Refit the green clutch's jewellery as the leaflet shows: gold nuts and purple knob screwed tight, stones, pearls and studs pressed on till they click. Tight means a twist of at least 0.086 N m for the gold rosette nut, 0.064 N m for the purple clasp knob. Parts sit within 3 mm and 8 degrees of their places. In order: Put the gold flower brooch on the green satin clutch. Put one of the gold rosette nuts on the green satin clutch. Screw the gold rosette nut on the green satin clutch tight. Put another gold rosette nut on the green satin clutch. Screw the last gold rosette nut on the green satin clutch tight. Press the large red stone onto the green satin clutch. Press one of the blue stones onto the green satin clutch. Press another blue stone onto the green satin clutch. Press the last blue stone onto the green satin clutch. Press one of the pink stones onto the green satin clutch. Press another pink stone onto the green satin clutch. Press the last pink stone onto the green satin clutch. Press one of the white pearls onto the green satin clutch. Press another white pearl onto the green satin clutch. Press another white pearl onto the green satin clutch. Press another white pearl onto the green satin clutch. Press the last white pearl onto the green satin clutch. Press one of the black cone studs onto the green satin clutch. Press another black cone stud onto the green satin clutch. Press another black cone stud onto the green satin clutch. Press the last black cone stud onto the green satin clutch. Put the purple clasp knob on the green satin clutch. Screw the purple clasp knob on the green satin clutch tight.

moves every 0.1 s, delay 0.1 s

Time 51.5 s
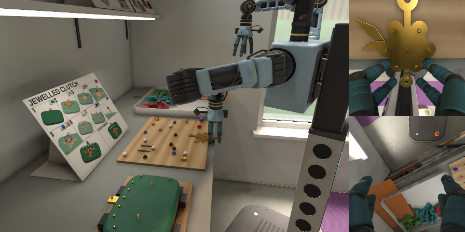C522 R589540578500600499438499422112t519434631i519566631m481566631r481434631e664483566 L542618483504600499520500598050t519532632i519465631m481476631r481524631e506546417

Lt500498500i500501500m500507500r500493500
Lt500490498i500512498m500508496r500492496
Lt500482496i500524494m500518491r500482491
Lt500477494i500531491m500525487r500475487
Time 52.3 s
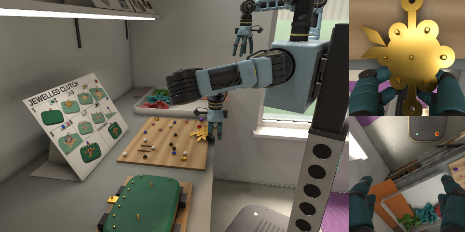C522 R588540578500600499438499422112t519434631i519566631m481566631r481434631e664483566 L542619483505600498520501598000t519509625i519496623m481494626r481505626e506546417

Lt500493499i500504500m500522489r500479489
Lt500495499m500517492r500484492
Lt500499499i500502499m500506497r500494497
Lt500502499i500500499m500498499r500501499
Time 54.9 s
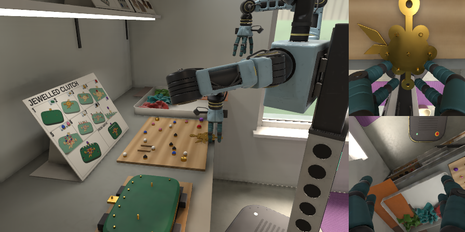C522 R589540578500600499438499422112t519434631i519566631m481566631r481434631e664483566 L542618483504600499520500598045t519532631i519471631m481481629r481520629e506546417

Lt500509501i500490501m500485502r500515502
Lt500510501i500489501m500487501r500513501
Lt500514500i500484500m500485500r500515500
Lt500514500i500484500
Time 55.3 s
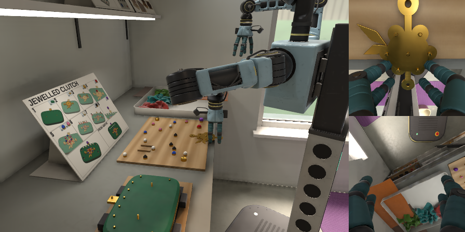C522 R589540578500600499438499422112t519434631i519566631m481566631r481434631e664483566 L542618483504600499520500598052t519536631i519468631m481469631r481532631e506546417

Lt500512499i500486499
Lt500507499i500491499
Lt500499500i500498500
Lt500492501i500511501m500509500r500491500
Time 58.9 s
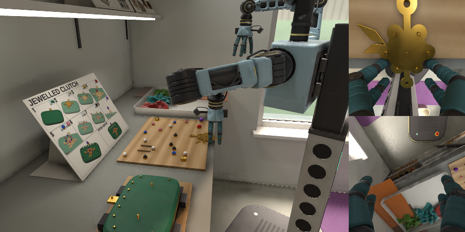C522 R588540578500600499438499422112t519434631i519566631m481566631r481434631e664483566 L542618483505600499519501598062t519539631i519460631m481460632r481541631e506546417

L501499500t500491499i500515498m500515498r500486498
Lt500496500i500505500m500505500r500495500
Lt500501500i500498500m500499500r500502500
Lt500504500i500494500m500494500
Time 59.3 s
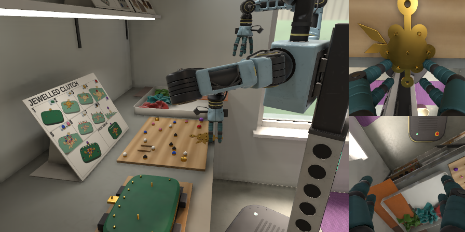C522 R588540578500600499438499422112t519434631i519566631m481566631r481434631e664483566 L542617483505600499518501598050t519534631i519468631m481468631r481531631e506546417

Li500495500
L501500499t500498500i500502500m500503500r500497500
Lt500495500i500505500m500505500r500495500
hold
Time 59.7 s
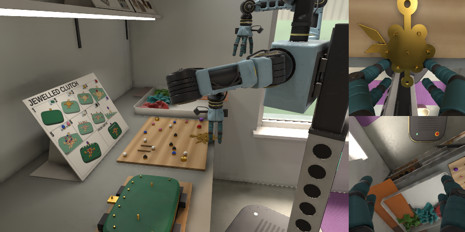C522 R588540578500600499438499422112t519434631i519566631m481566631r481434631e664483566 L543617483505600499518501598055t519536631i519464631m481465631r481535631e506546417

Lt500495500i500505500m500505500r500495500
Lt499500500i500501500m500505500r500495500
Lt500501500i500499500m500505500r500495500
Lt500501500m500505500r500495500
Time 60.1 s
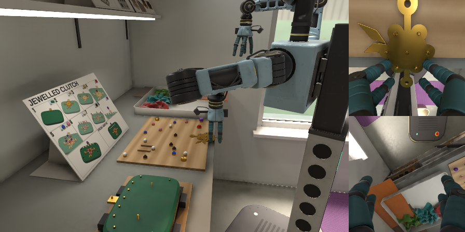C522 R588540578500600499438499422112t519434631i519566631m481566631r481434631e664483566 L543617483505600499518501598050t518533631i519467631m481471631r481529631e506546417

Lm500505500r500495500
Lm500505500r500495500
Lm500505500r500495500
Lm500505500r500495500
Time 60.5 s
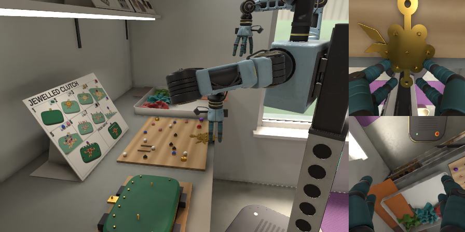C522 R588540578500600499438499422112t519434631i519566631m481566631r481434631e664483566 L543617483505600499518501598051t519534631i519466631m481476631r481524631e506546417

Lm500502501r500498501
Lm500502500r500498500
Lm500502500r500498500
Lm500503500
Lm500503500r500498500
Lm500503500r500498500
Lm500503500
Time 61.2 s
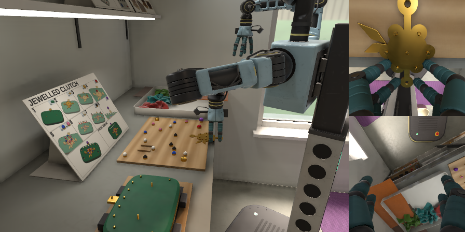C522 R588540578500600499438499422112t519434631i519566631m481566631r481434631e664483566 L543617483505600499518501598051t519534631i519466631m481481632r481519631e506546417

Lm500503500r500498501
Lm500504499
Lm500505499
Lr500496499
hold
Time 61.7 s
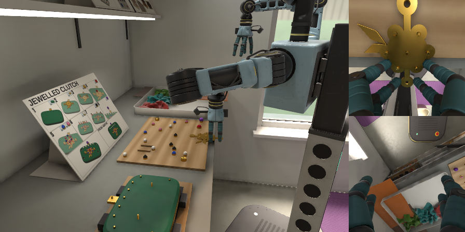C522 R588540578500600499438499422112t519434631i519566631m481566631r481434631e664483566 L543617483505600499518501598051t519534631i519466631m481482632r481519633e506546417

Lm500505499
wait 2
L501498500
L501497500
L501495500
L501494499
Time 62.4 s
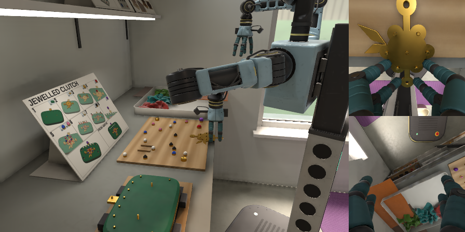C522 R588540578500600499438499422112t519434631i519566631m481566631r481434631e664483566 L543617483505600499518501598051t519534631i519466631m481483632r481519632e506546417

L499493499
L498492499
L495492500
L491492501
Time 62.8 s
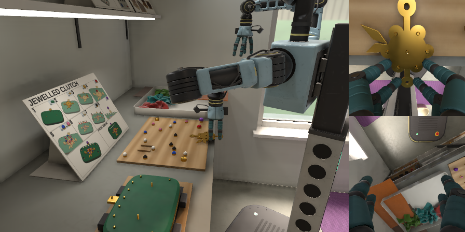C522 R588540578500600499438499422112t519434631i519566631m481566631r481434631e664483566 L542615483505600499518501598051t519534631i519466631m481483632r481519632e506545416

L488494502
L485495502
L485497502
L486498502
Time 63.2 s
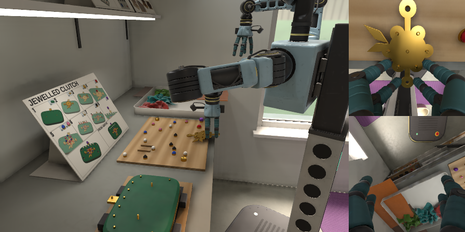C522 R588540578500600499438499422112t519434631i519566631m481566631r481434631e664483566 L538613483505600499518501598051t519534631i519466631m481483632r481519632e506544415

L490499501
hold
hold
L500500500
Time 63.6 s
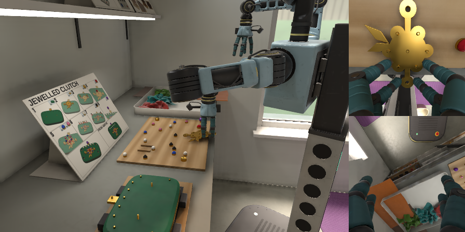C522 R588540578500600499438499422112t519434631i519566631m481566631r481434631e664483566 L535613484505600499518501598051t519534631i519466631m481483632r481519632e506543414

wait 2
L500500500500500498500m500505498
L500500500500500495500m500507498
L499501500499500492500m500508497
L499501500499500491500m500509497
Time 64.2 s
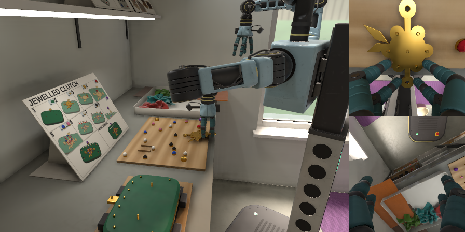C522 R588540578500600499438499422112t519434631i519566631m481566631r481434631e664483566 L535613484507600498518500598051t519534631i519466631m481483632r481519632e506544414

L499501500498500491500
L500501500499500492500m500509497
L500500500499500494500
hold
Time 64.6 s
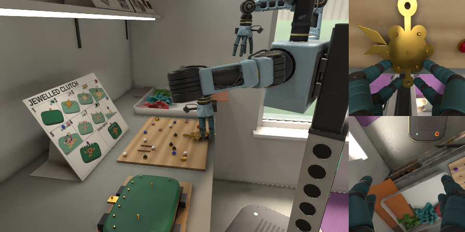C522 R588540578500600499438499422112t519434631i519566631m481566631r481434631e664483566 L534613484517599497518500598051t519534631i519466631m481485631r481521633e507544413

Lm500497501
hold
hold
Lt500495500i500505500r500498500
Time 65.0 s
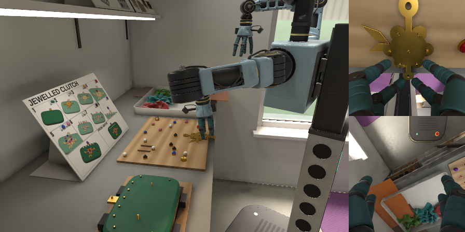C522 R588540578500600499438499422112t519434631i519566631m481566631r481434631e664483566 L534613484520598496518500598051t519534631i519466631m481489630r481516631e507544413

hold
hold
Lt500498500
hold
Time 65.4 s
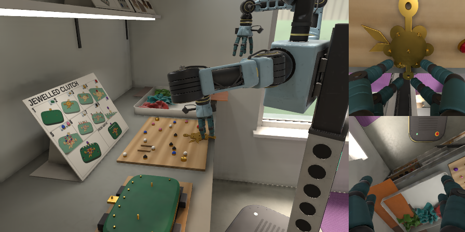C522 R588540578500600499438499422112t519434631i519566631m481566631r481434631e664483566 L534613484520598496518500598042t519529631i519471631m481486631r481514631e507544413

Li500501500
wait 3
L503499499500499500500m500486500r500514500
L506499498
L511498498500498499500m500488500
L514498498499499498500
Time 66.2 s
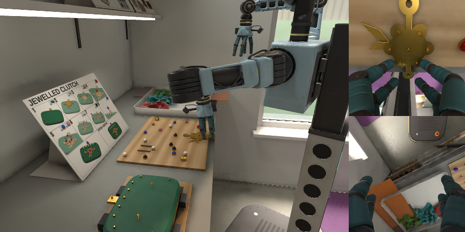C522 R588540578500600499438499422112t519434631i519566631m481566631r481434631e664483566 L535613484520598496517500598041t519528631i519471631m481476631r481525632e507544413

L516498498
L517499498499500498500
L517500498500500498500
L516502498500500498500
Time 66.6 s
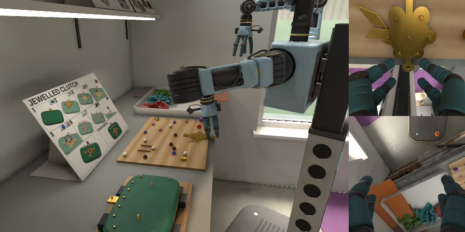C522 R588540578500600499438499422112t519434631i519566631m481566631r481434631e664483566 L540613484522598496517501599041t519528631i519471631m481472631r481528632e506544414

L514506498500500498500e499501504
L511510499500500498500
L507511499500500498500
L503510500
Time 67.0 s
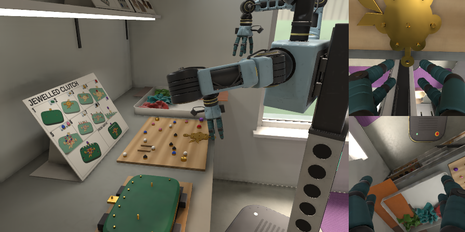C522 R588540578500600499438499422112t519434631i519566631m481566631r481434631e664483566 L545615483524597496517500599041t519528631i519471631m481472631r481528632e506545415

L501506499500500499500
hold
hold
hold
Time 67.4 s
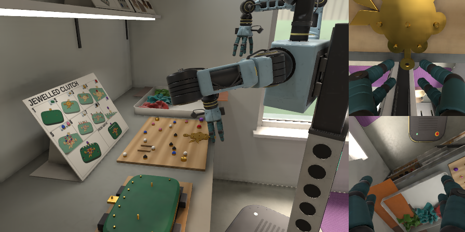C522 R588540578500600499438499422112t519434631i519566631m481566631r481434631e664483566 L545617483525597495517500599041t519528631i519471631m481472631r481528632e506546415

Lt500495500i500505500m500505500r500494500
hold
Lt500495500i500505500m500505500r500494500
Lt500495500i500505500m500505500r500494500
Lt500495500i500505500m500505500r500494500
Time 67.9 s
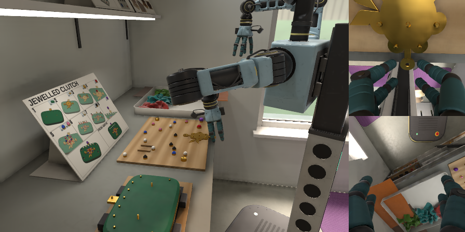C522 R588540578500600499438499422112t519434631i519566631m481566631r481434631e664483566 L545617483525597496517500599032t519524631i519476631m481476631r481523631e506546415

Lt500495500i500505500m500505500r500494500
Lt500495500i500505500m500505500r500494500
L501500500t500495500i500505500m500505500r500494500
Lt500501500i500499500m500505500r500494500
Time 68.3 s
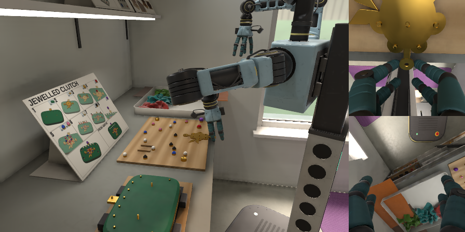C522 R588540578500600499438499422112t519434631i519566631m481566631r481434631e664483566 L545617483525597496517500599021t519518631i519481631m481482631r481516632e506546415

Lt500501500m500505500r500494500
Lm500505500r500494500
Li500501500m500505500r500494500
Lm500505500r500495500
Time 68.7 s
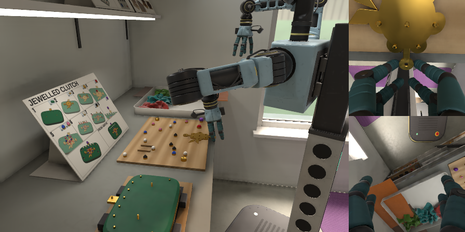C522 R588540578500600499438499422112t519434631i519566631m481566631r481434631e664483566 L545617483525597496517500599023t519518631i519479631m481488631r481509632e506546415

Lm500505500
Lm500505500
Lt500496499i500506498m500505498r500494497
L502500499
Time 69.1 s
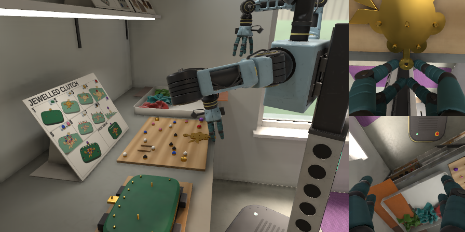C522 R588540578500600499438499422112t519434631i519566631m481566631r481434631e664483566 L545617483525597496517500599022t519518631i519480631m481492632r481506632e506546415

L504499499t500495499i500507498m500505497r500493497
L507499499
L509499499
L510499498
L510499498
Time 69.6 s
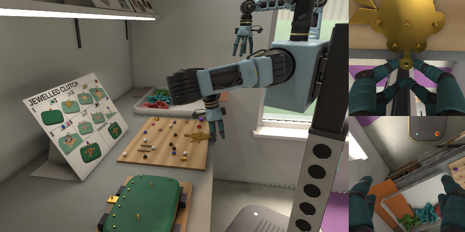C522 R588540578500600499438499422112t519434631i519566631m481566631r481434631e664483566 L547617483525597496517500599020t519517631i519481631m481492631r481505631e506546416

L511500497
L511500497
L510500497
L508500498
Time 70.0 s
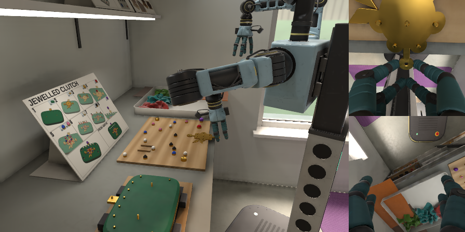C522 R588540578500600499438499422112t519434631i519566631m481566631r481434631e664483566 L550617482525597496517500599020t519517631i519481631m481492631r481505631e506547416

L506500499t500496498i500507498m500506497r500493497
L504500499
hold
Li500508498m500507497r500492497
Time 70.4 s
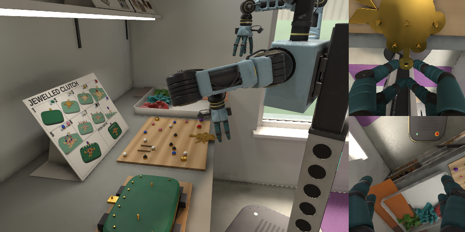C522 R588540578500600499438499422112t519434631i519566631m481566631r481434631e664483566 L552617482525597496517500599019t519517631i519481631m481492631r481504631e506547417

Lt500495499
Lr500492496
hold
Lt500496499i500506498m500506498r500494497
Lt500499499i500502499m500502499r500498499
Lt500501500i500499500m500499500r500501500
Lt500503500i500497500m500497500r500503500
Lt500505500i500495500m500495500r500505500
Lt500517500i500484500m500479500r500525500
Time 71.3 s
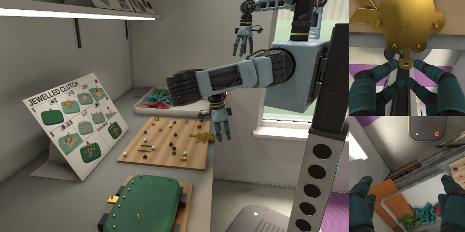C522 R588540578500600499438499422112t519434631i519566631m481566631r481434631e664483566 L552617482525597496517500599024t519519631i519479631m481490631r481506631e506547417

Lt500523500i500477500m500471500r500533500
Lt500516500i500484500
Li500493500
hold
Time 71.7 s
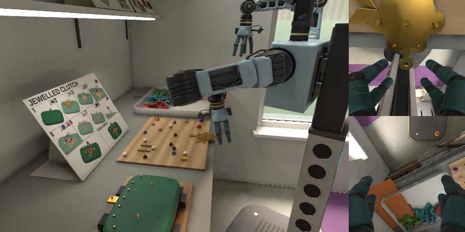C522 R588540578500600499438499422112t519434631i519566631m481566631r481434631e664483566 L552617482525597496517500599063t519540631i519460632m481464632r481536632e506547417

hold
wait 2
L500500500500500501500
L498500500500500502500
L495500500501500504500
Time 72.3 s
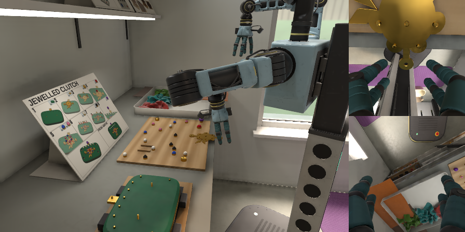C522 R588540578500600499438499422112t519434631i519566631m481566631r481434631e664483566 L552617482525597496517500599064t519540631i519460632m481461631r481540631e506547417

L493500500501500505500
L491500500501500507500
L489500501501500508500
L488501501501500509500
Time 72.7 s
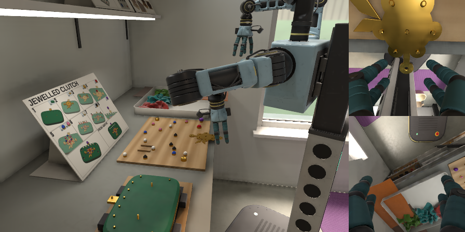C522 R588540578500600499438499422112t519434631i519566631m481566631r481434631e664483566 L549617482519598496517500599064t519540631i519460632m481461631r481540631e506547417

L488501501502501509500
L489501501502501508500
L490500502502501507500
L492501502501500506500
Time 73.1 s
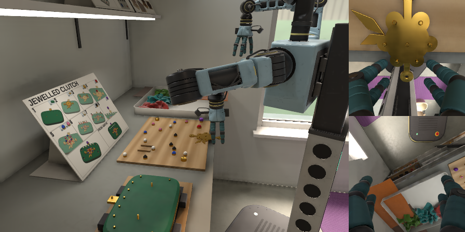C522 R588540578500600499438499422112t519434631i519566631m481566631r481434631e664483566 L545617483510599498517500598064t519540631i519460632m481461631r481540631e506547417

L494501501501500505500
hold
hold
hold
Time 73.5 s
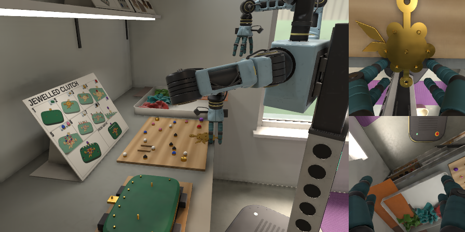C522 R588540578500600499438499422112t519434631i519566631m481566631r481434631e664483566 L543618483505600499517500598064t519540631i519460632m481461631r481540631e506546418

hold
Lt500493500i500505500m500505500r500495500
Lm500503501r500497501
Lt500493500
Lt500494500i500505500m500502501r500497501
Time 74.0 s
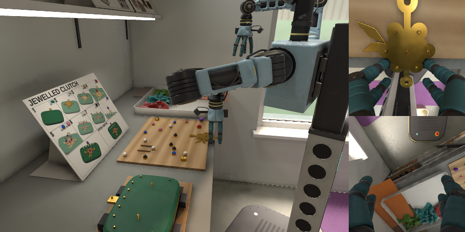C522 R588540578500600499438499422112t519434631i519566631m481566631r481434631e664483566 L543618483505600499517500598054t519534631i519464632m481463632r481537632e506546417

Lt500495500i500505500m500503500r500496500
Lt500495500m500504500r500496500
Lt500494500i500505500m500504500r500496500
Lt500493499r500496500
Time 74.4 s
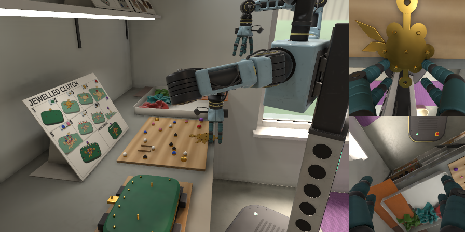C522 R588540578500600499438499422112t519434631i519566631m481566631r481434631e664483566 L543618483505600499517500598049t519530631i519465632m481466632r481533632e506546417

Lm500503500
Lt500494499m500503500r500497500
Lt500494499m500503500r500497500
Lm500503500r500497500
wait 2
Lt500501500m500503500r500497500
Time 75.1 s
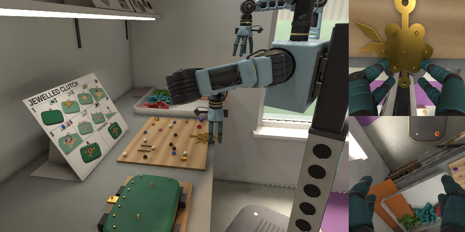C522 R588540578500600499438499422112t519434631i519566631m481566631r481434631e664483566 L543618483505600499517500598048t519528631i519464632m481471632r481528632e506546418

Lt500501499r500498500
Lm500503500
Lt500498499m500503500r500498501
Lt500496499m500503500
Lt500494499m500503500r500498500
Lt500495500m500503500r500496500
hold
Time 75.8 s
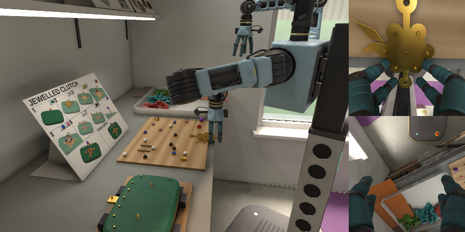C522 R588540578500600499438499422112t519434631i519566631m481566631r481434631e664483566 L543618483505600499517500598048t519530631i519466632m481476632r481525633e506546417

hold
hold
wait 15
Lt500498500m500504499r500495499
Lt500497500r500496500
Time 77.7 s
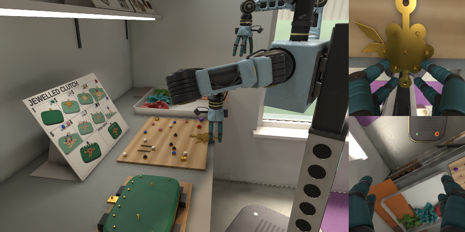C522 R588540578500600499438499422112t519434631i519566631m481566631r481434631e664483566 L543618483505600499517500598048t519530631i519465632m481478632r481521633e506546417

Lt500496500
Lt500494499m500504499r500497499
Lt500493499r500496499
Lm500503500r500496499
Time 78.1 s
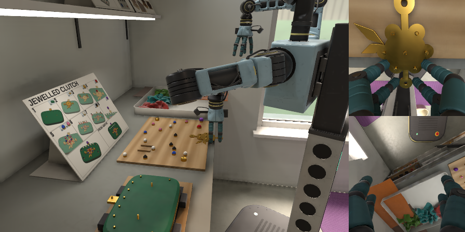C522 R588540578500600499438499422112t519434631i519566631m481566631r481434631e664483566 L543618483505600499517500598048t519529631i519465632m481479632r481517633e506546417

Lr500496499
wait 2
L500498500
L500496500
L500494500
